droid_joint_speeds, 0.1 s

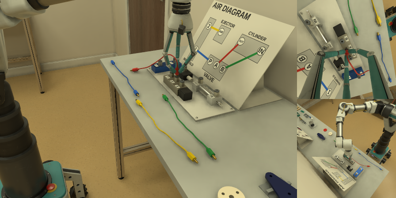R joints 112 35 -116 81 -74 76 99, 613 -142 83, 0 0 -100, -55 84 0, 10, tips 0 -11 199, 11 6 200, -9 6 200. Torso joints 280. Base. Camera 162 -897 494, 35 78 -52, 91 -41 0

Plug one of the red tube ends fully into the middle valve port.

[-0.06, -0.01, -0.01, -0.02, -0.03, -0.05, 0.00, 0.79, 0.000, 0.115, -0.067, -0.139, -0.081, -0.106, 0.139, -0.083, -0.107, 0.000, 0.000, 0.000, 0.00]
